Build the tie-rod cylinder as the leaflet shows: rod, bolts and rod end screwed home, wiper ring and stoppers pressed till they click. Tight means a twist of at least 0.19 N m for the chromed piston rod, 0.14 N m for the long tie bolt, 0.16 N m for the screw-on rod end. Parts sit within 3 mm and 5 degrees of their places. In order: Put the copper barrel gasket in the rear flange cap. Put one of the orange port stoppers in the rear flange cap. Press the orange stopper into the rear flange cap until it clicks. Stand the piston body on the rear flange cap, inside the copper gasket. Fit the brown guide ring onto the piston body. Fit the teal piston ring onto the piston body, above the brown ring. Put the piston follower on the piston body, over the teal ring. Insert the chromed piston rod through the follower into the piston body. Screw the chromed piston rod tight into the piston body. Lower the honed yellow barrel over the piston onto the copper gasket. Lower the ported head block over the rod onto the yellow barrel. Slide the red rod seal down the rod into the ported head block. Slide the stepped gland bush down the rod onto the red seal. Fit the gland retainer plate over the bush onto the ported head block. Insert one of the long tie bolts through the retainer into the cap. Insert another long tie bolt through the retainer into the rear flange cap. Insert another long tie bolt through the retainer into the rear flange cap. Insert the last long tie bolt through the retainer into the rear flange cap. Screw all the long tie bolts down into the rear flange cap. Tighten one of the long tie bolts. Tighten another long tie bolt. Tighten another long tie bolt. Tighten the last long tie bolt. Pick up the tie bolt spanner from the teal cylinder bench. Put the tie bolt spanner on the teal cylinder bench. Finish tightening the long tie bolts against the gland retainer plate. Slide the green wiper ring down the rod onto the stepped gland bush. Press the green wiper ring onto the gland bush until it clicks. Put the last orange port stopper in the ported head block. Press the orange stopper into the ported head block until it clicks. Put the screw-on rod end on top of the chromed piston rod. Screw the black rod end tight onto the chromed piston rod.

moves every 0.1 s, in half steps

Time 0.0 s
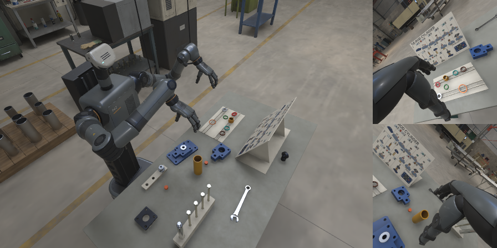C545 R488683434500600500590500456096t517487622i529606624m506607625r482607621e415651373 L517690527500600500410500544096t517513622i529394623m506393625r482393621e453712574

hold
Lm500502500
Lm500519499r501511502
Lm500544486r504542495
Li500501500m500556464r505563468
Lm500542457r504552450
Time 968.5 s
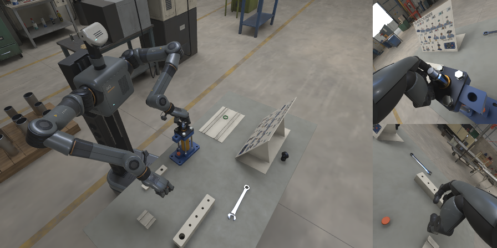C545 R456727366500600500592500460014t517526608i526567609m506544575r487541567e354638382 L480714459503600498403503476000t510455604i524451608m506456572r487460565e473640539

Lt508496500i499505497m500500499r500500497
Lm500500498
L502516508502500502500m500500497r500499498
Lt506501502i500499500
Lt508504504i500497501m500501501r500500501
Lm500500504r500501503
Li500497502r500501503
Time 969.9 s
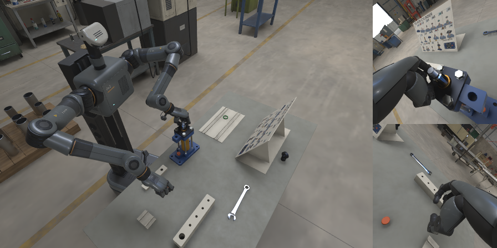C545 R456727366500600500592500460014t517526608i526567609m506544575r487541567e354638382 L480715459504600498403503477000t510454604i524451608m506456571r487460564e473640539

Lt508497501i500504498m500500499r500500499
Lt509495500i500506497r500499498
L502514508t509498500i500503497
L502510510t507506502i500495500m500500502r500500501
L502506512t505516504i501485502m500500504r500501504
L501498514t505518505i502482503m500500505
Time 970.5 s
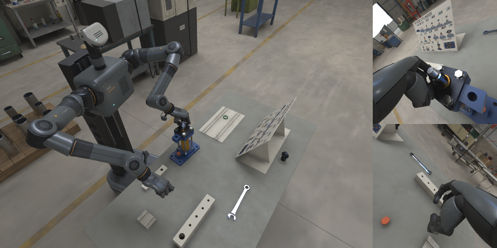C545 R456727366500600500592500460014t517526608i526567609m506544575r487541567e354638382 L480715459503600499403503477000t510454603i524452606m506456570r487460564e473640540

L500494518500492500500t505517505i502480503
R500498502 L500492518500482500500t504510502i501492500
L501490516502474498500t502503500i500499500e496490491
L499492515504472497500
L498496511504476499500
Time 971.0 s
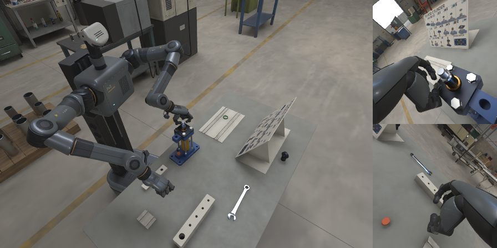C545 R456727366500600500592500460014t517526608i526567609m506544575r487541567e354638382 L480713464504600501408504460010t517472608i526435609m506456575r487460566e472638539

R498500500 L498498511502482500500
L500500508500490500500
R502500502 L501500504500496500500
hold
R500500500
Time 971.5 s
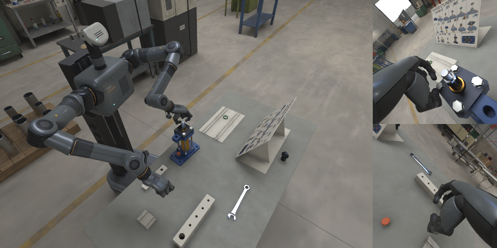C545 R456727366500600500592500460014t517526608i526567609m506544575r487541567e354638382 L480712466504600502412504452010t517472608i526435609m506456575r487460566e472639538

hold
L499502496
L498506490
L496510491498498500500
L499510494498496498500
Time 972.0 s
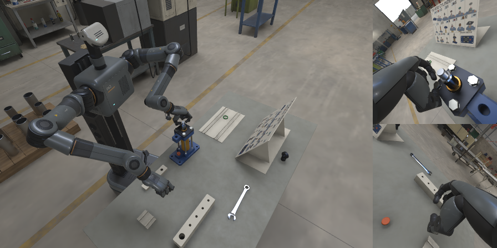C545 R456727366500600500592500460014t517526608i526567609m506544575r487541567e354638382 L480714464504600501413504452010t517472608i526435609m506456575r487460566e472640536

L500508500
L500506502500498500500
L500504500
L500504500
L498504500
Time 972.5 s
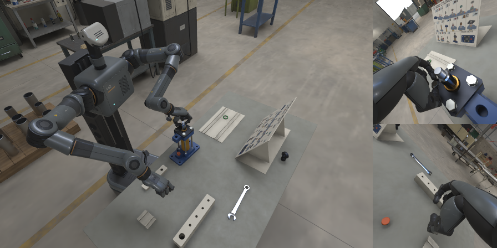C545 R456727366500600500592500460014t517526608i526567609m506544575r487541567e354638382 L480715464505600501414504450010t517472608i526435609m506456575r487460566e472641536

hold
hold
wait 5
L498500502t500497500i499504500
L500500502500500502500t500495500i499505500
L500502502i499506500
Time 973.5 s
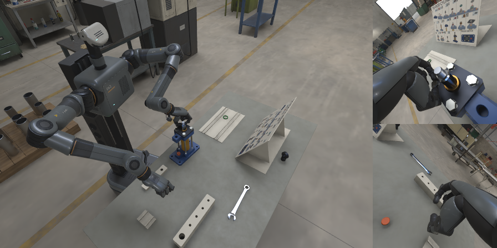C545 R456727366500600500592500460014t517526608i526567609m506544575r487541567e354638382 L480715464504600501414504450005t517469608i525438610m506456575r487460566e472641536

L498504500i499506499
L496506501500500502500i499506499
L496508501i500502499
Lt501497500
Lt501496500
Li500501500
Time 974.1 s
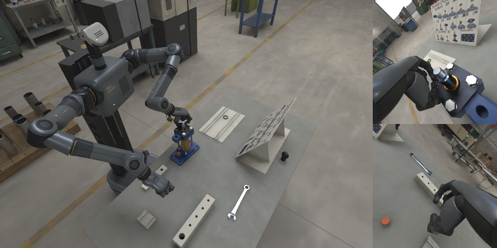C545 R456727366500600500592500460014t517526608i526567609m506544575r487541567e354638382 L480716464503600501414503450003t517467608i525438609m506456575r487460566e472641536

Lt500496500i500501500
Lt501500499i500502499
Lt501496498i499506498m500500498r500500498
Lt502493496i499509496m500500497r500500497
Lt502491496i499510496
Lm500500497r500500497
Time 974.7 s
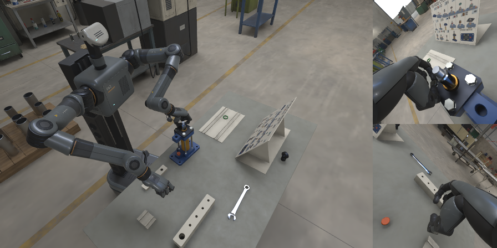C545 R456727366500600500592500460014t517526608i526567609m506544575r487541567e354638382 L480716464503600501414503450000t517464605i525441607m506456572r487460564e472642536

Lm500500497r500500497
Lm500500497
Lm500500497r500500497
Lm500500497
L496500503502502502500m500500497r500499497
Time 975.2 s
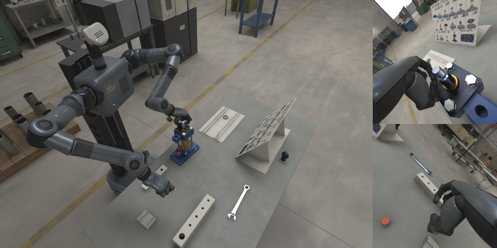C545 R456727366500600500592500460014t517526608i526567609m506544575r487541567e354638382 L480717464504600500414503450000t517462605i525442606m506456568r487460560e472642536

L496500503502504502500i499507498m500500497
L497498505504506501500t501494499m500500497r500499498
L497498505504506501500r500499499
L496498503505506503500m500499498r500499499
L496500503505508503500r500499499
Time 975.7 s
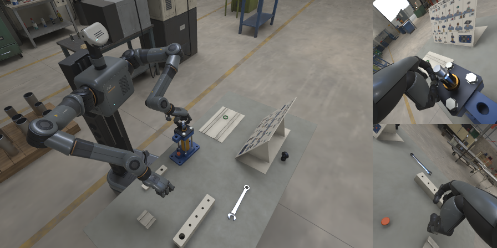C545 R456727366500600500592500460014t517526608i526567609m506544575r487541567e354638382 L480716464504600500411503454000t517463605i525442607m506456564r487458557e473641537

Lr500499499
hold
hold
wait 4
L498500500502502502500t502491497i499510496
L498500500502504502500t502490497
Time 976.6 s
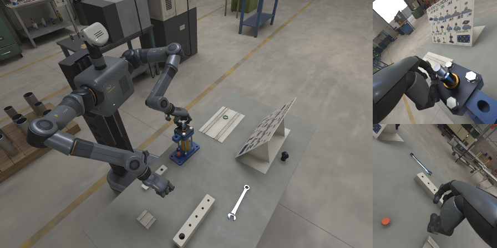C545 R456727366500600500592500460014t517526608i526567609m506544575r487541567e354638382 L480716464503600500410503456000t517463605i525442607m506455563r486457556e473641538

hold
L498500500502504502500
L498500500502504502500
L498500500504504501500
L498500502t503491496i499511495
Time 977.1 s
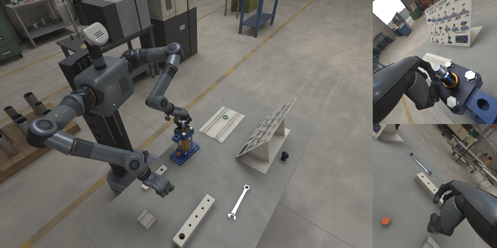C545 R456727366500600500592500460014t517526608i526567609m506544575r487541567e354638382 L480716464503600500409503458000t516462605i525442607m506455563r486457556e473641539

L498500502502502500500
hold
hold
hold
Li499510496
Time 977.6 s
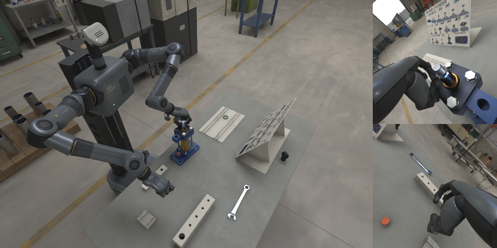C545 R456727366500600500592500460014t517526608i526567609m506544575r487541567e354638382 L480717464504600499409503459000t516462605i525442607m506455563r486457556e473641539

L496500501504502501500t503487494i499513493
L498500500504506501500t504486494i499514493
L498500500502510502500t504486494
L498500500502512502500
L498500502503510504500t504485493i499514492
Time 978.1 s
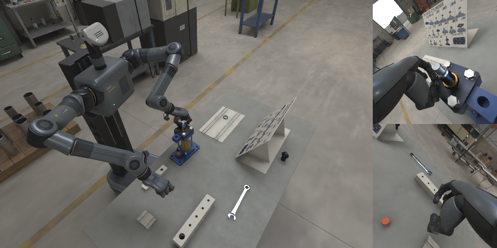C545 R456727366500600500592500460014t517526608i526567609m506544575r487541567e354638382 L480717464504600499407504464000t516462605i525442607m506455563r486457556e473641540

L498500502505510503500
L498500502504510501500
hold
hold
hold
